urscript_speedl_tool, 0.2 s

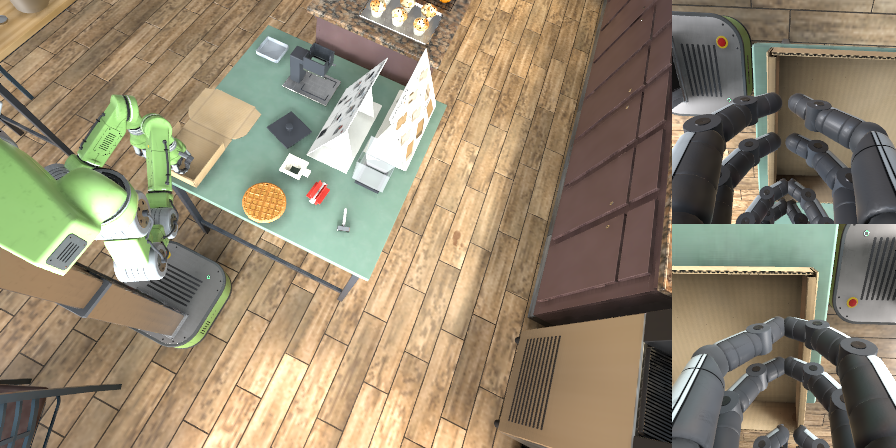R -467 1215 705, 1 100 5, -41 5 -91, 0, tips 19 -4 146, 18 5 145, -18 5 146, -18 -5 146. L -571 1201 746, 0 100 -1, 42 1 91, 4, tips 18 10 146, 18 -10 146, -18 -10 146, -18 10 146. Base. Camera 2064, 10 92 37, 99 -11 0

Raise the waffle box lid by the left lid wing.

speedl(in_tool([-0.039, -0.086, -0.003, 0.21, 0.01, 0.00]), a=5) # right
rq_move(254) # right
set_thumb([0.000, 0.000, 0.000]) # right
set_index([0.000, 0.000, 0.000]) # right
set_middle([0.000, 0.000, 0.000]) # right
set_ring([0.000, 0.000, 0.000]) # right
speedl(in_tool([0.082, 0.081, -0.035, -0.12, 0.03, 0.44]), a=5) # left
rq_move(227) # left
set_thumb([0.000, 0.024, 0.001]) # left
set_index([0.000, -0.025, 0.000]) # left
set_middle([0.000, -0.021, -0.001]) # left
set_ring([0.000, 0.020, -0.001]) # left
set_base([0.000, 0.000, 0.00])
